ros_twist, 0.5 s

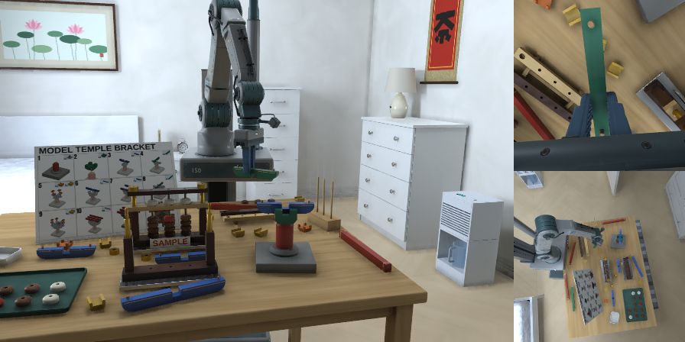R 453 119 968, 0 0 -100, 87 -48 0, 17. Base. Camera 1716 80 1217, -98 5 -20, 5 100 1

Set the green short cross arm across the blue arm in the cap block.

twist: {linear: {x: 0.088, y: 0.040, z: 0.039}, angular: {x: 0.00, y: 0.00, z: -0.68}}
gripper: {position: 0.011}
cmd_vel: {linear: {x: 0.000, y: 0.000}, angular: {z: 0.000}}
